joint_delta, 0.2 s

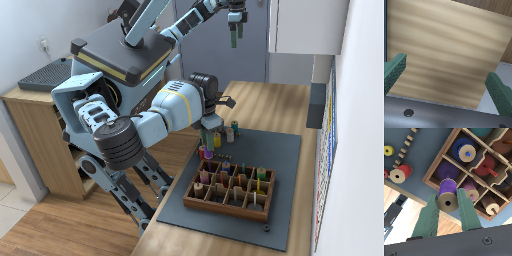R joints 127 46 -91 120 -80 93 27, 421 -186 145, 0 -1 -100, 73 -68 1, 25. L joints 153 64 -94 109 -64 112 -131, 401 344 308, 0 0 -100, 0 100 0, 110. Torso joints 416. Base. Camera 700 -957 751, -33 77 -55, 94 33 -9

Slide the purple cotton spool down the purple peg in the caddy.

R494502499501498494499494 B500500500
